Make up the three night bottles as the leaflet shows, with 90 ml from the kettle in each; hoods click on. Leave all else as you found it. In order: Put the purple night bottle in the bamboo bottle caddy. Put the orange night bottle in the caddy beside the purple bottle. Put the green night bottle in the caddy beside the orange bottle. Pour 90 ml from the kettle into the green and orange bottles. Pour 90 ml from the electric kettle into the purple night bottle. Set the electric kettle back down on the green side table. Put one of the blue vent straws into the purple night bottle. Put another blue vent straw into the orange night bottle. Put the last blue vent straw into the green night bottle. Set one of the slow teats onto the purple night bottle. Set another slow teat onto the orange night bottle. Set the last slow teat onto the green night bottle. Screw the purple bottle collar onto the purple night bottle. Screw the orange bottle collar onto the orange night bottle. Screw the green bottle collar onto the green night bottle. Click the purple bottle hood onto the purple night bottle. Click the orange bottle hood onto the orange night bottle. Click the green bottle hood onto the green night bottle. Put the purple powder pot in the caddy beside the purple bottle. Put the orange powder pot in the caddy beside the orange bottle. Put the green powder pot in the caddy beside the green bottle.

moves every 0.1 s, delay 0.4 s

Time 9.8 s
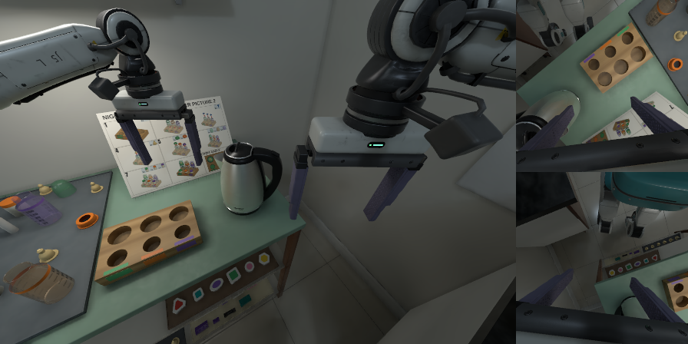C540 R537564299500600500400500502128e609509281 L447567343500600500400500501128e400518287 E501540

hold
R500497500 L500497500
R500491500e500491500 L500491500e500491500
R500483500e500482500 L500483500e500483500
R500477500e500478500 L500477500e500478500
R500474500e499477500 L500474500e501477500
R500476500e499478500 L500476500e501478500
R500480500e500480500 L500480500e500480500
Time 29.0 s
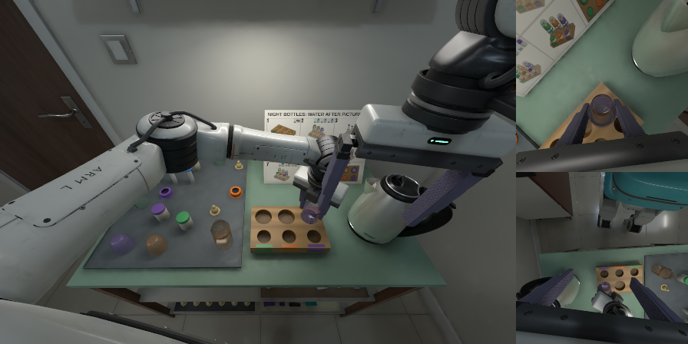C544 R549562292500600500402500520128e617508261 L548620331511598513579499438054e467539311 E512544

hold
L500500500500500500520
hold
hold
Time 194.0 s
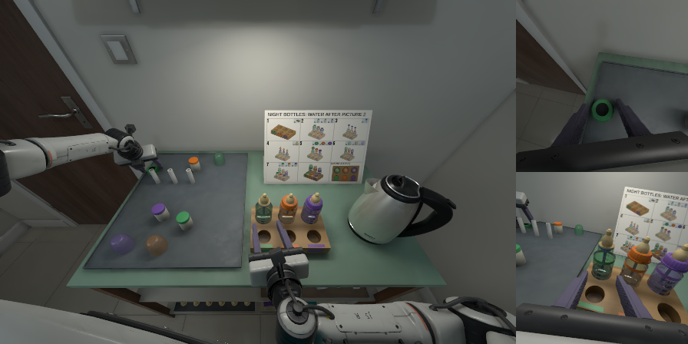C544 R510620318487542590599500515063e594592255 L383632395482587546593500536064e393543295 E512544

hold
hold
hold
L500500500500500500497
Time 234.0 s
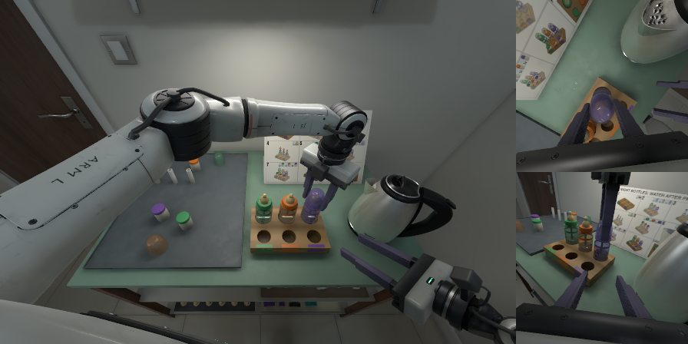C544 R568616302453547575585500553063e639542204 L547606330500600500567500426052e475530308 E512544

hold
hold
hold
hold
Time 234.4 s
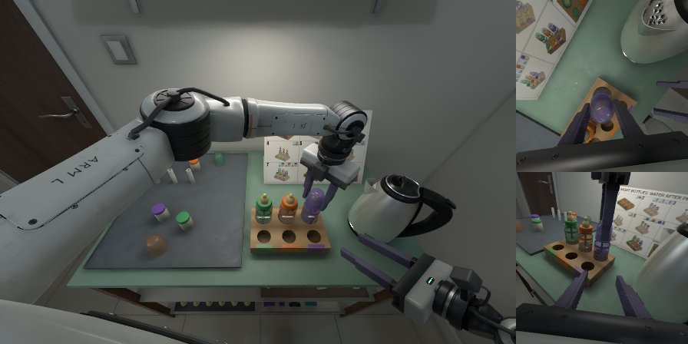C544 R568616302453547575585500553063e639542204 L547606330500600500567500426052e475530308 E512544

hold
hold
hold
hold
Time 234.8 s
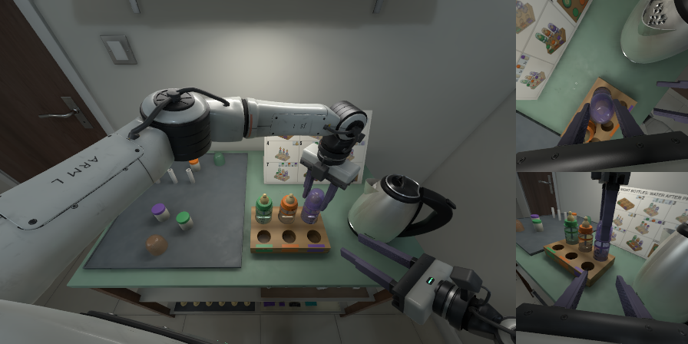C544 R568616302453547575585500553063e639542204 L547606330500600500567500426052e475530308 E512544

hold
hold
hold
hold
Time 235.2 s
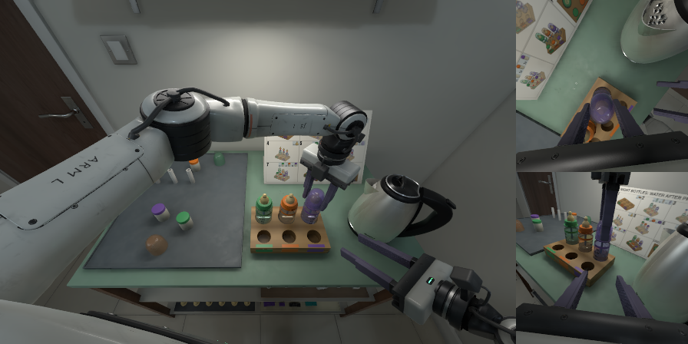C544 R568616302453547575585500553063e639542204 L547606330500600500567500426052e475530308 E512544

hold
hold
hold
hold
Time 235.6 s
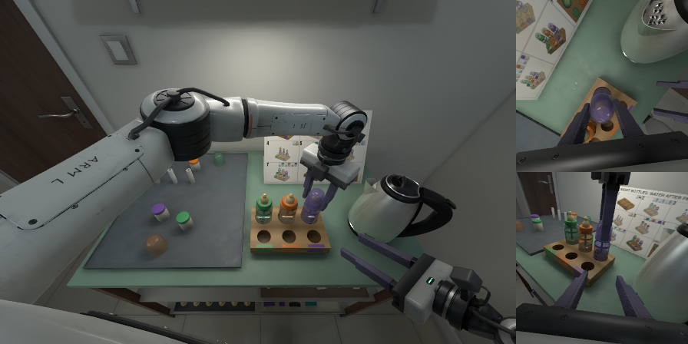C544 R568616302453547575585500553063e639542204 L547606330500600500567500426052e475530308 E512544

hold
hold
hold
hold
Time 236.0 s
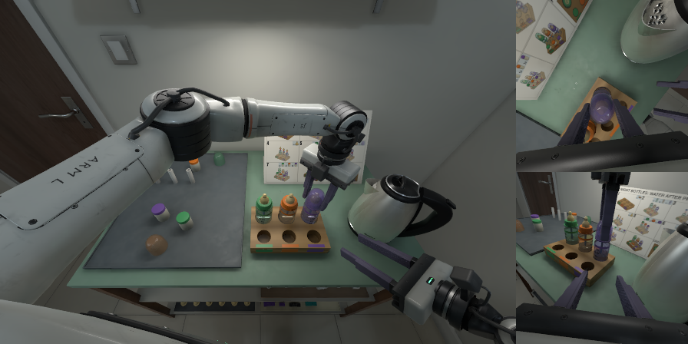C544 R568616302453547575585500553063e639542204 L547606330500600500567500426052e475530308 E512544

hold
hold
hold
hold
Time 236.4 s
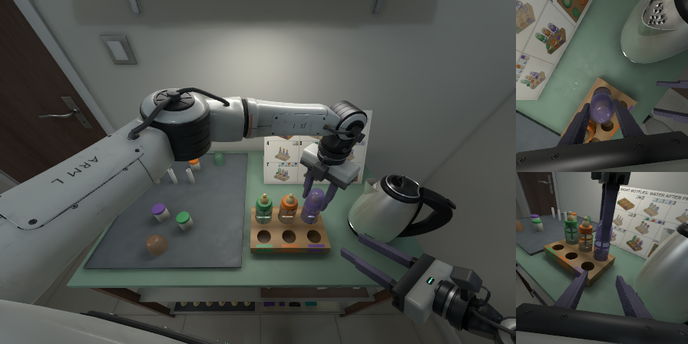C544 R568616302453547575585500553063e639542204 L547606330500600500567500426052e475530308 E512544

hold
hold
hold
hold
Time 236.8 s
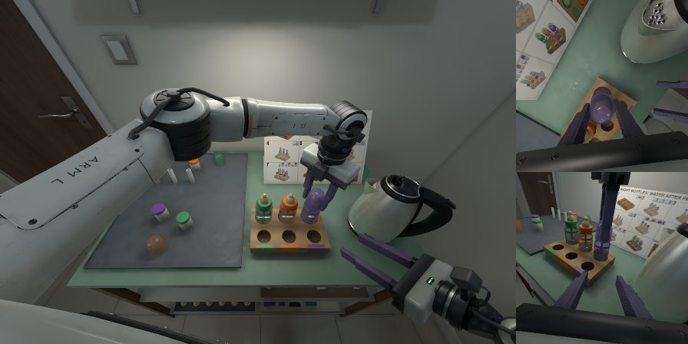C544 R568616302453547575585500553063e639542204 L547606330500600500567500426052e475530308 E512544

hold
hold
L500501500500500500520
hold
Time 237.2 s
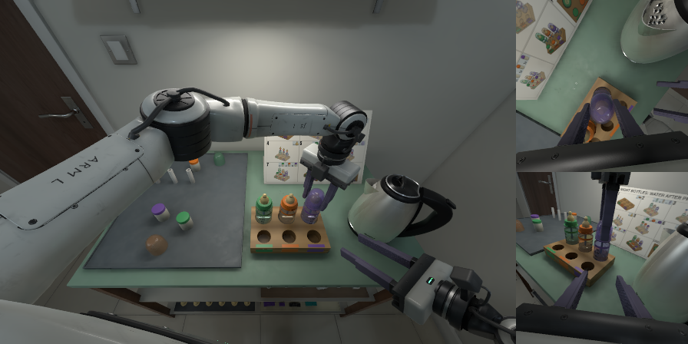C544 R568616302453547575585500553063e639542204 L547606330500600500567500426052e475530308 E512544

hold
hold
hold
L500489500
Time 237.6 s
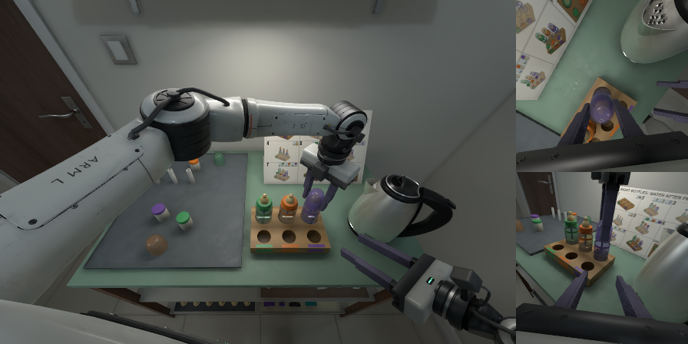C544 R568616302453547575585500553063e639542204 L547606330500600500567500426052e475530308 E512544

L500472500
L497466499
L493471497
L483479495
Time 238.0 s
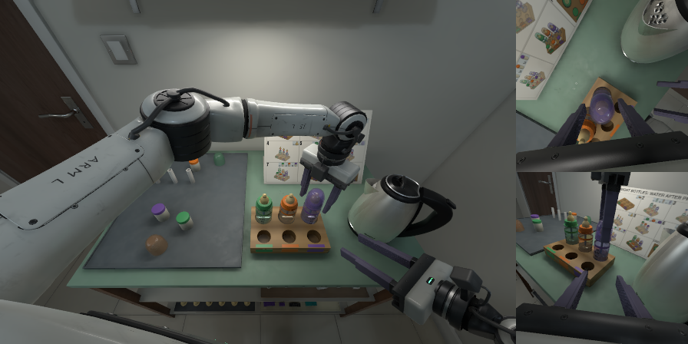C544 R568616302453547575585500553063e639542204 L547607330500600500567500426072e475530308 E512544

L473486491
L463492488
L453498487e452489508
L448503487499499501500
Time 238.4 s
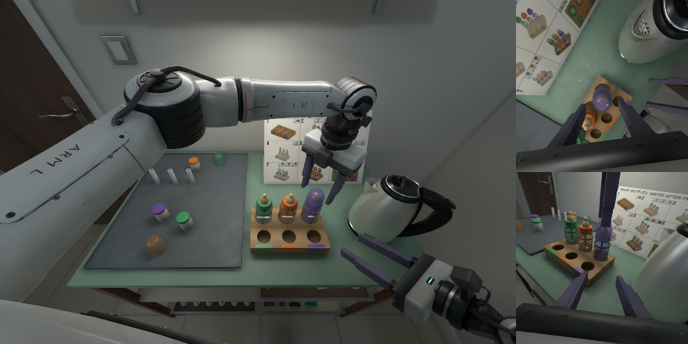C544 R568616302453547575585500553063e639542204 L545594330500600500567500426072e473523309 E512544

L447506488
L447508490
L447511490499499501500
L447512491
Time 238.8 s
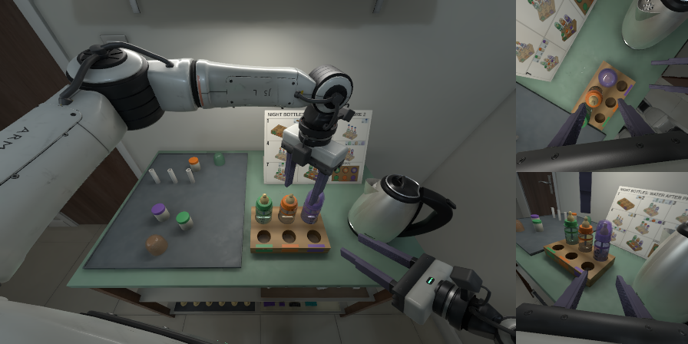C544 R568616302453547575585500553063e639542204 L529590325501600501567500426072e455518312 E512544

L447513492
L447514492500499501500
L447515492
L448515492e451507476
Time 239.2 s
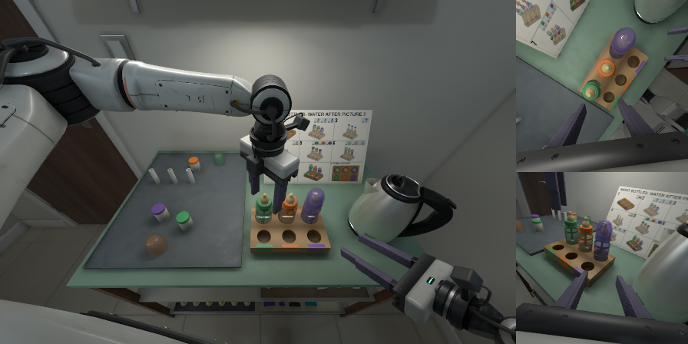C544 R568616302453547575585500553063e639542204 L506593320500600500568500426072e431518312 E512544

L448515492499499500500
L448515493
L448516493
L449516492500499501500
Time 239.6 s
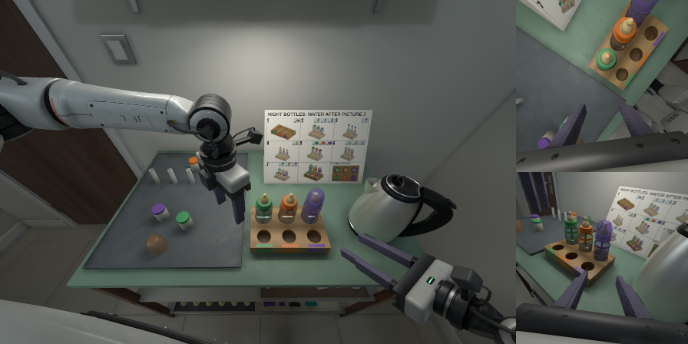C544 R568616302453547575585500553063e639542204 L485598316500600501569500427072e408522305 E512544

L449516491
L450517491
L453517492
L458516493500499501500
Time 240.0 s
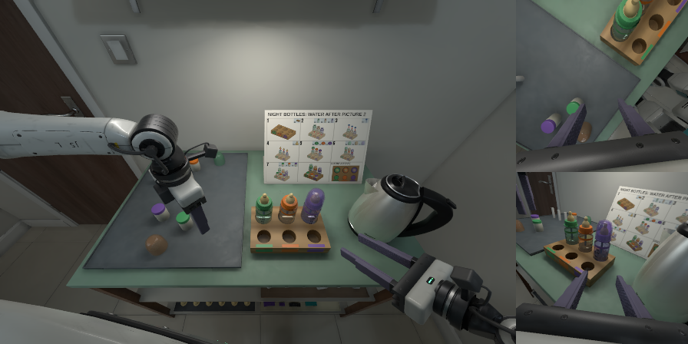C544 R568616302453547575585500553063e639542204 L459606312501600500569499428072e387527290 E512544

L464514494
L476509496
L490504498
L498501500
